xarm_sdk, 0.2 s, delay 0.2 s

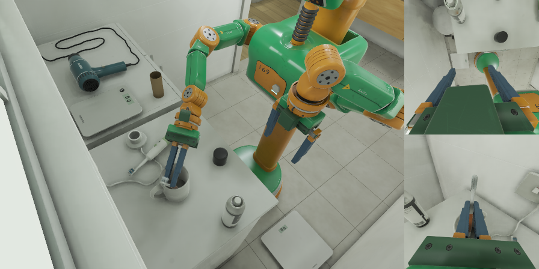R 583 122 128, 71 58 -40, 63 -77 1, 8. L 328 225 208, 0 0 -100, 0 -100 0, 80. Camera 674 368 681, -35 -47 -81, -82 57 3
right.set_servo_cartesian([582.8, 121.6, 127.7, 179.2, -66.3, 40.0])
right.set_gripper_position(89)
left.set_servo_cartesian([328.3, 224.9, 208.3, 179.9, 0.1, 0.0])
left.set_gripper_position(850)

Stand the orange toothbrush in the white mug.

right.set_servo_cartesian([583.1, 121.9, 128.3, 179.3, -66.1, 39.9])
right.set_gripper_position(554)
left.set_servo_cartesian([337.2, 203.4, 198.1, 179.4, -2.7, -3.1])
left.set_gripper_position(765)
